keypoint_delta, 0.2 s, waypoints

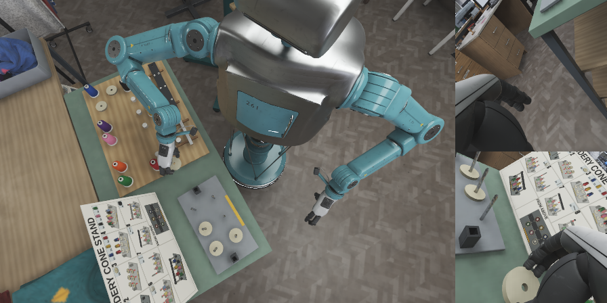R -233 803 209, 0 100 0, -35 0 -94, 47, tips 15 13 125, 22 75 126, 4 75 125. L 330 942 52, 0 100 0, 41 0 91, 96, tips 15 12 123, 21 -106 124, 4 -106 125. Base. Camera 928, -3 95 31, 100 3 0

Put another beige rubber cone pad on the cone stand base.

R540495461493500485504500513t501513499i500492499m500495499 L500500500 B500500500
